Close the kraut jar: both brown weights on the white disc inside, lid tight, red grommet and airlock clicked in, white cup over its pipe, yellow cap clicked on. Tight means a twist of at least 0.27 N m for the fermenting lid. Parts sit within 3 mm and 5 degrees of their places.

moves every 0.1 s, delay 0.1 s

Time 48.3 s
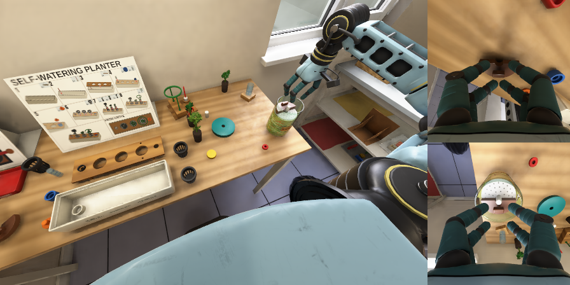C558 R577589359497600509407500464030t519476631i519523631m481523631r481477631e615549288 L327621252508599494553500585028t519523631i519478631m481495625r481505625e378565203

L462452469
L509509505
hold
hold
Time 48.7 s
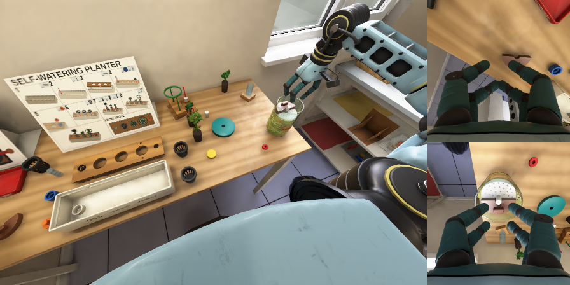C558 R577589359497600509407500464030t519476631i519523631m481523631r481477631e616549288 L321613248508600495553500585029t519523631i519477631m481495625r481505625e378564204

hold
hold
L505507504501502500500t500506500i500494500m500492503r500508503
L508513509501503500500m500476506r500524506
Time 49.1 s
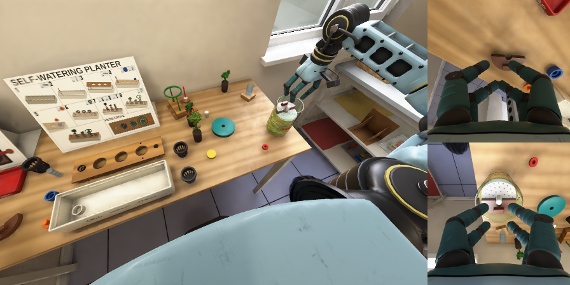C558 R577589359497600509407500464030t519476631i519523631m481523631r481477631e615549288 L325618251508599494554500584031t519524631i519476631m481494626r481506626e378564203

L511519512501504499500
L511520512500504499500
L510521510
L508520507500503500500r500503500
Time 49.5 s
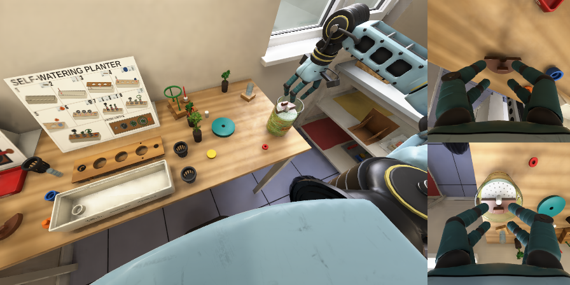C558 R577589359497600509407500464030t519476631i519523631m481523631r481477631e615549288 L328624255509599494557500582041t519529631i519472631m481472631r481528631e378567205

L506520504
L504519501
L501515500
L501511500
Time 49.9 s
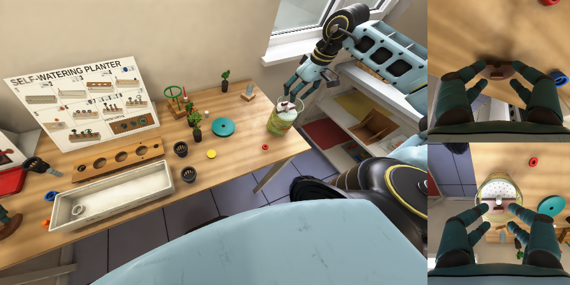C558 R577589359497600509407500464030t519476631i519523631m481523631r481477631e615549288 L330630256509599494559500581041t519529631i519471631m481471631r481529631e379570205

hold
hold
hold
hold
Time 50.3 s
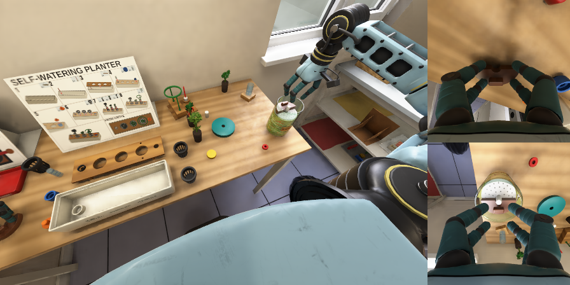C558 R577589359497600509407500464030t519476631i519523631m481523631r481477631e615549288 L330632256509599494559500581041t519529631i519471631m481471631r481529631e379571206

Lt500494500i500507500m500506500r500494500
Lt500488500i500513500m500512500r500488500
L500500499501501500500t500488500i500513500m500512500r500488500
Lt500497499i500502499m500502499r500497499
Lt500498498i500506497m500507497r500494497
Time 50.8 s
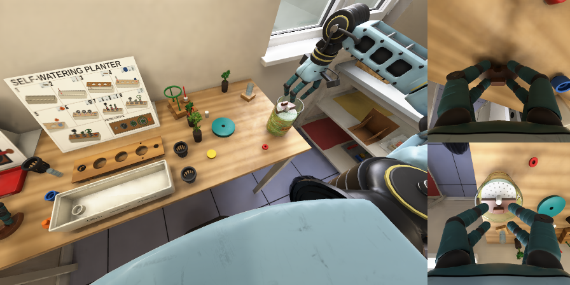C558 R577589359497600509407500464030t519476631i519523631m481523631r481477631e615549288 L329632256509599494559499581019t519518631i519482631m481479632r481520632e379570206

L501499499500500500500t500491495i500517491m500519491r500481491
Lt500482491i500528484m500531484r500470484
L501499499t500484492i500525485m500532483r500469483
Lt500491496i500514492r500470484
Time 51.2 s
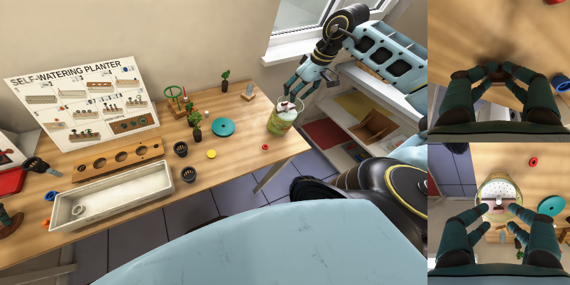C558 R577589359497600509407500464030t519476631i519523631m481523631r481477631e615549288 L330632256509599495559499580000t519509626i519498623m481481630r481519630e379570206

hold
Li500511494
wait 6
Lt500501501i500504500
Lt500514505i500487505
Li500487505
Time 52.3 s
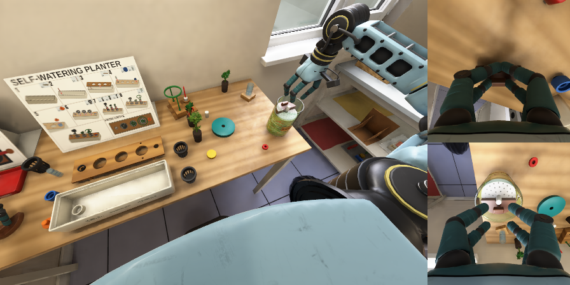C558 R577589359497600509407500464030t519476631i519523631m481523631r481477631e615549288 L330632256509599495559499581006t519516629i519494626m481481630r481519630e379570206

Li500487505
Li500487504
hold
hold
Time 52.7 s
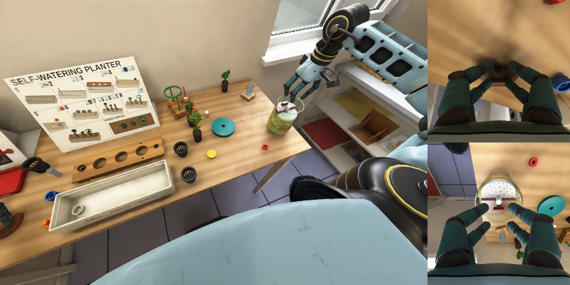C558 R577589359497600509407500464030t519476631i519523631m481523631r481477631e615549288 L330632256509599495559499581026t519522631i519480631m481481630r481519630e379570206

hold
hold
L500488498
L498477497
L491466491
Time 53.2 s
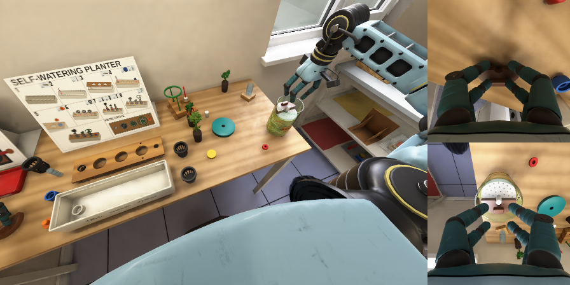C558 R577589359497600509407500464030t519476631i519523631m481523631r481477631e615549287 L329631256509599495559499580028t519522631i519478631m481481630r481519630e379569205

L483459485
L472453477
L466450472499500500500
L463451470499500501500
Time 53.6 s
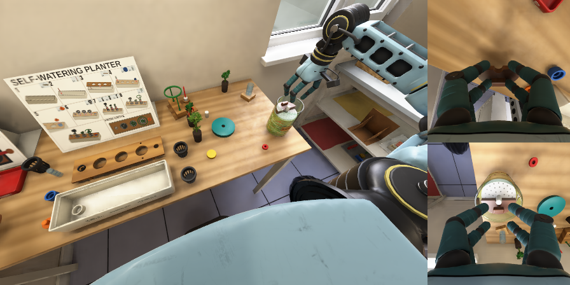C558 R577589359497600509407500464030t519476631i519523631m481523631r481477631e615549288 L323618251509599495559499580028t519522631i519478631m481481630r481519630e377564207

L464454471
L469460474
L475467478
L485478486
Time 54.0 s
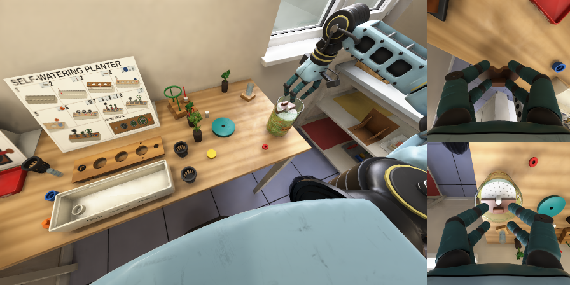C558 R577589359497600509407500464030t519476631i519523631m481523631r481477631e616549288 L311603242509600495559499581028t519522631i519478631m481481630r481519630e376557217

hold
L498495497
hold
hold
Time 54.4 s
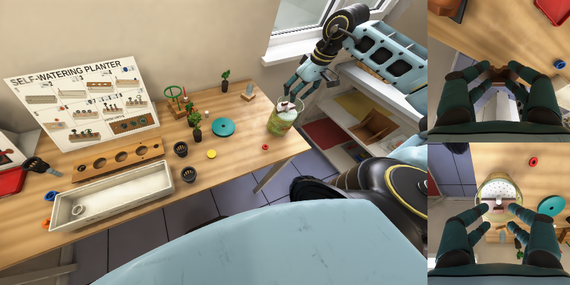C558 R577589359497600509407500464030t519476631i519523631m481523631r481477631e615549287 L308599239508599494559500581028t519522631i519478631m481481630r481519630e376553221

hold
B500498500
B499491500
B497480500
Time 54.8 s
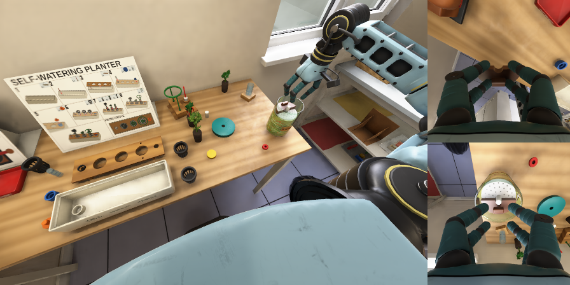C558 R578589359497600509407501464030t519476631i519523631m481523631r481477631e617549288 L308600240508599494559500580028t519522631i519478631m481481630r481519630e378553221

B496469500
B495460500
B494452499
B493444499
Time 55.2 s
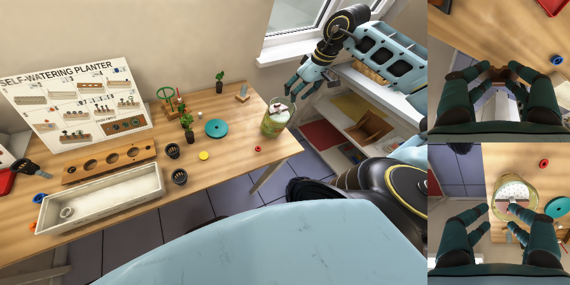C558 R578589359497600509407500464030t519476631i519523631m481523631r481477631e616549287 L308599240508600494559500580028t519522631i519478631m481481630r481519630e377553221

B493439499
B492435500
B492432500
B492431500
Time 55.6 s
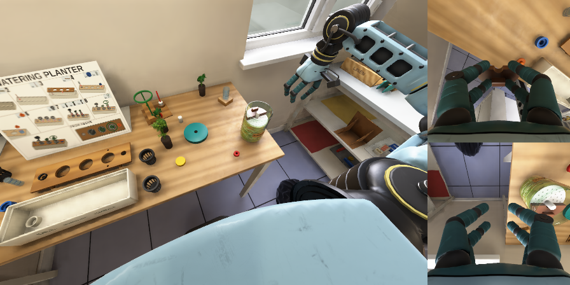C558 R578589359497600509407500464030t519476631i519523631m481523631r481477631e620549288 L308599240508599494559500580028t519522631i519478631m481481630r481519630e380553222

B492432499
B492435499
B492440499
B493446500
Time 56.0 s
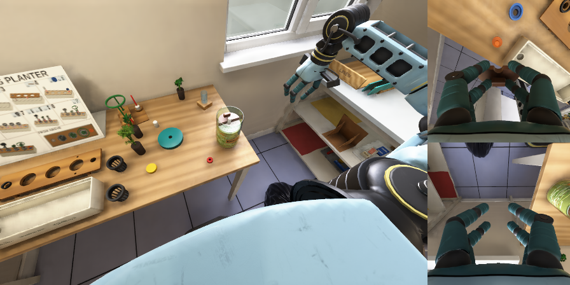C558 R577590359496600509407500464030t519476631i519523631m481523631r481477631e618549288 L308599239508600494559500580028t519522631i519478631m481481630r481519630e379553221

B494454500
B496462500
L499501499500500499500 B497472499
B498482500
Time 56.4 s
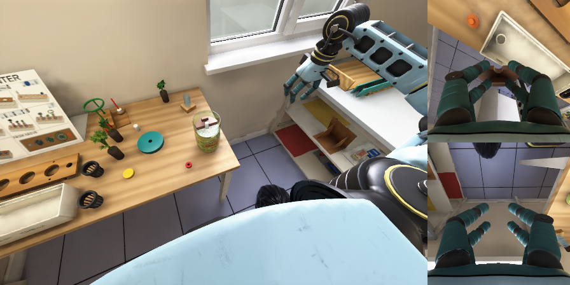C558 R577590359496600509407500464030t519476631i519523631m481523631r481477631e615549288 L307599239508600494559500581028t519522631i519478631m481481630r481519630e377553221

hold
hold
hold
L499500498
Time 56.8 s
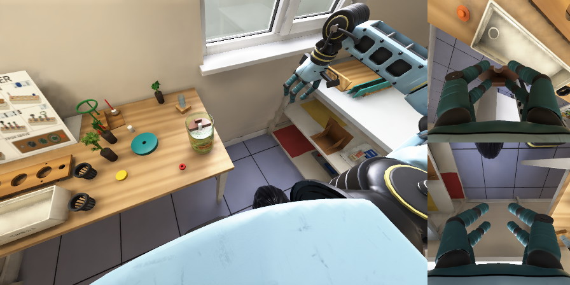C558 R577589359497600509407500464030t519476631i519523631m481523631r481477631e615549287 L308599240508599494559500580028t519522631i519478631m481481630r481519630e376552222

hold
hold
hold
hold
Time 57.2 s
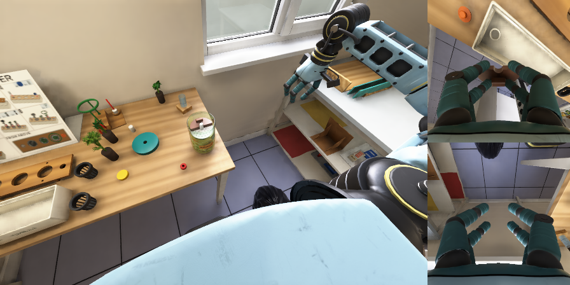C558 R577590359497600509407500464030t519476631i519523631m481523631r481477631e615549287 L308599239508599494559500580028t519522631i519478631m481481630r481519630e376552222

hold
L506488501
L512476504500501500500
L518463507500502500500
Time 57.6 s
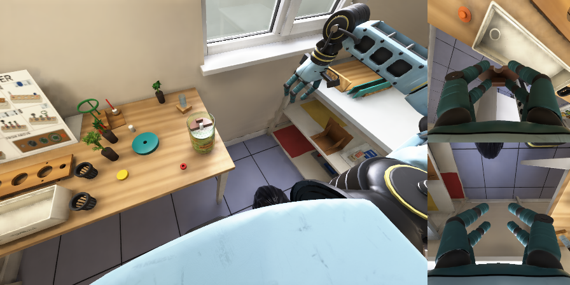C558 R577589359497600509407500464030t519476631i519523631m481523631r481477631e616549287 L308598240508599494559500581028t519522631i519478631m481481630r481519630e377553219

L522455509500502500500e498495481
Re500500501 L523452511500503500500e499482481
Re499500502 L523453511e500472481
L523456509500502499500e502468485
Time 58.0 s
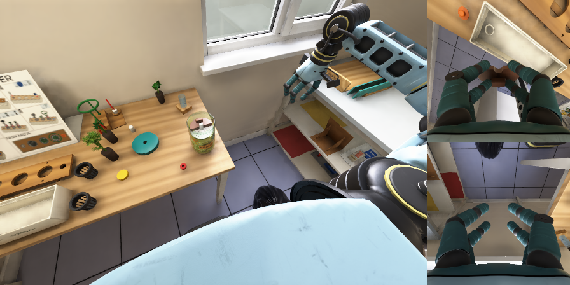C558 R577590359497600509407500464030t519476631i519523631m481523631r481477631e616549288 L315582244506600493562501578028t519522631i519478631m481481630r481519630e376549213

L525457509500502498500e504465487
L532458512501503498500e505465484
L540460517501503498500e507466482
L553469523500503499500e507474479
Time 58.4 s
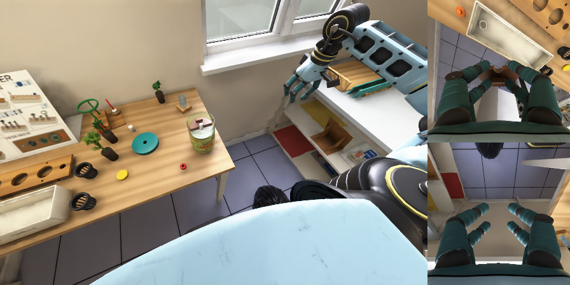C558 R577590359497600509407500464030t519476631i519523631m481523631r481477631e616549288 L324568249507600493565501576028t519522631i519478631m481481630r481519630e377538207

L563478528500504498500e506482482
L571486533500505498500e504490487
L574492535500506498500
L575496536500506498500
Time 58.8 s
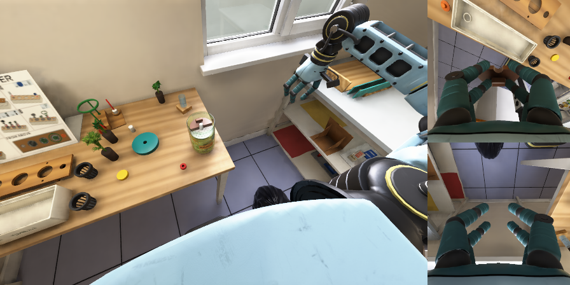C558 R577590359497600509407500464030t519476631i519523631m481523631r481477631e615549288 L342562258506600493568501573028t519522631i519478631m481481630r481519630e379534202

L576498536500507498500
L576500536501507498500
L576501537501507499500
L575503537501507498500
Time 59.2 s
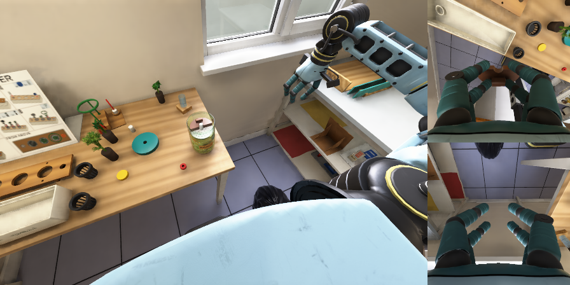C558 R577590359497600509407500464030t519476631i519523631m481523631r481477631e615549288 L367562270506599492574501568028t519522631i519478631m481481630r481519630e379532205

L575504537501508498500
L574505537501508498500
L573506536500508498500e511474537
L573507536500508499500e515473541
